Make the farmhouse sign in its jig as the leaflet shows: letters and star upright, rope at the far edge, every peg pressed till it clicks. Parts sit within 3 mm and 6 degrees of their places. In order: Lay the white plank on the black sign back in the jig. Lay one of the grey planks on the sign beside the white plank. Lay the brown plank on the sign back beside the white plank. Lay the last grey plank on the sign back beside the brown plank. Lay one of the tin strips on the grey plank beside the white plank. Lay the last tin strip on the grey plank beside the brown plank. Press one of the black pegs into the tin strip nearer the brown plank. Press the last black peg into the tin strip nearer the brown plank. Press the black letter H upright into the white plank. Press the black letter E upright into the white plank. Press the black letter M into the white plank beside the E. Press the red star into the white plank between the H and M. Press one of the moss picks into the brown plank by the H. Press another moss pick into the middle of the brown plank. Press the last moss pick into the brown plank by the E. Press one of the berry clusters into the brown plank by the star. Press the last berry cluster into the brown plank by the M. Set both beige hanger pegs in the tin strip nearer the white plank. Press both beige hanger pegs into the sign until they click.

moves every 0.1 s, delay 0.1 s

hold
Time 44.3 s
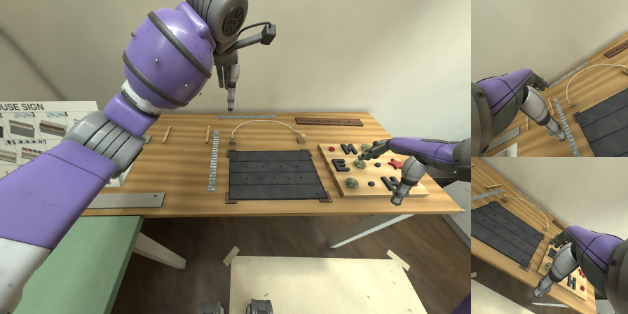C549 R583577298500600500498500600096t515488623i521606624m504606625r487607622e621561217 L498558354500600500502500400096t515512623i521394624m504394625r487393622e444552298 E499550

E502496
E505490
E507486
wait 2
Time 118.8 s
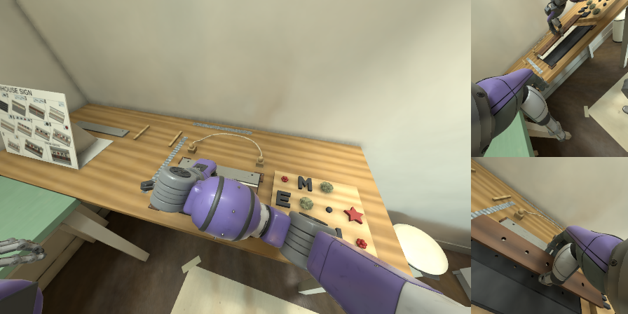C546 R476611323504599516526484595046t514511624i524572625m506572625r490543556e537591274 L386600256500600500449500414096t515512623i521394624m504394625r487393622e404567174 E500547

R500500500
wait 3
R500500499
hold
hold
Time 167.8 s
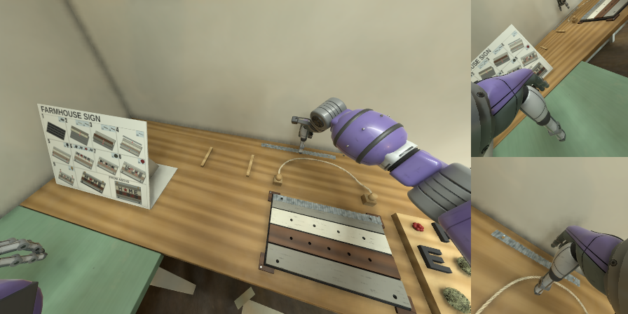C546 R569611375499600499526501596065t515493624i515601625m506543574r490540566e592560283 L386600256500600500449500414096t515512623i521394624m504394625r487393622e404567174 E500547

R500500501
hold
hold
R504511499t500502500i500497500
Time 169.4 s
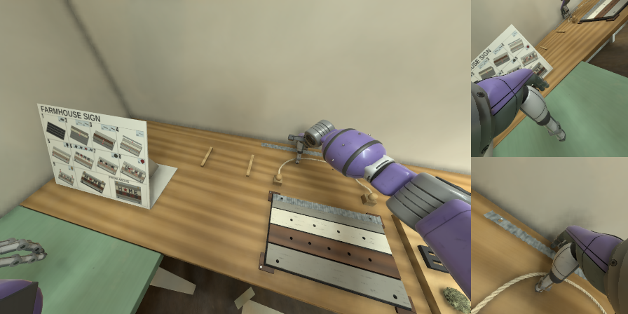C546 R572629374500600500526500596062t515496625i515600625m506544574r490540566e590568279 L386600256500600500449500414096t515512623i521394624m504394625r487393622e404567174 E500547

R497499490
R497500490i500498500
R497500490i500499500
R497500489
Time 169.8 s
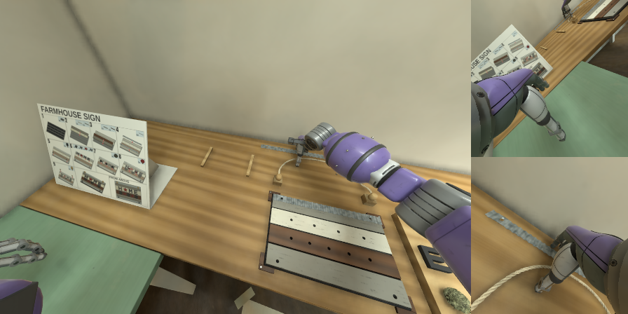C546 R571629370500600500526500596061t515495625i515598625m506544574r490541566e593569277 L386600256500600500449500414096t515512623i521394624m504394625r487393622e404567174 E500547

R497498492t500502500i500498500
R491488504t500507500i500492500
R484478518t500510497i500488494e488489517
R476476527t500510492i500489490
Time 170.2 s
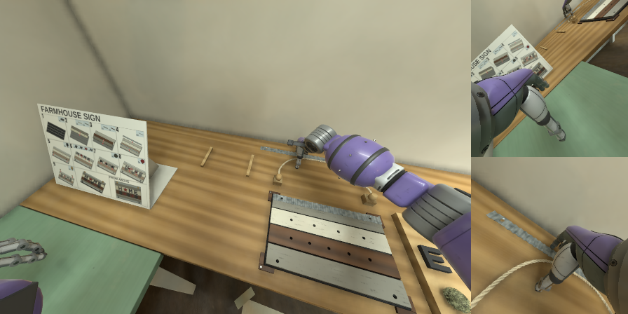C546 R568626370500600500527500596053t515500625i515592625m506544574r490540566e592567279 L386600257500600500449500414096t515512623i521394624m504394625r487393622e404567174 E500547

R475483526t500511485i501489483
R483490517t501510485i501490488
Rt501510490i500495493
R500500501t500503498i500499499m500500499
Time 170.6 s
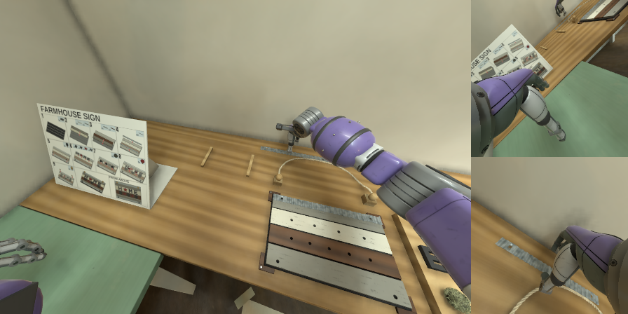C546 R560620378500600500527500596030t516515609i516576608m506544574r490541566e584564285 L386600256500600500449500414096t515512623i521394624m504394625r487393622e404567174 E500547

R500500500t499499499i500498500m501500500
Rt500502499m500500501
Rt500505498i500496499m500500499r500500499
Rt500501499i500499499m499500500r500499500
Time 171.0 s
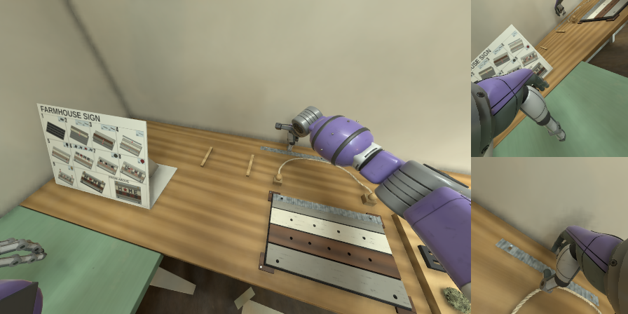C546 R560620378500600500527500596026t516518607i516574608m506544574r490540566e584565285 L386600256500600500449500414096t515512623i521394624m504394625r487393622e404567174 E500547

R501502500t500500499i500499500
R502509501t501500500i500501500m500500501r500500501
R503516501
R503521501
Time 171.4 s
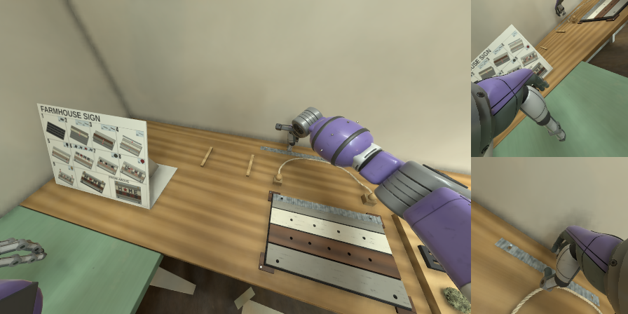C546 R560622379500600500526500596024t516520606i517573607m506544574r490540566e583566285 L386600256500600500449500414096t515512623i521394624m504394625r487393622e404567174 E500547

R503522501
R502519500
R501514500
R500512500
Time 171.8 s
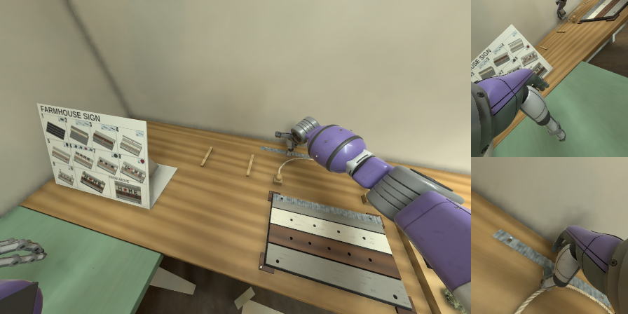C546 R561630379500600500526500596024t517520606i517574607m506544575r490540567e580568285 L386600256500600500449500414096t515512623i521394624m504394625r487393622e404567174 E500547

R500511500
R500506500
R500502500
R500501500
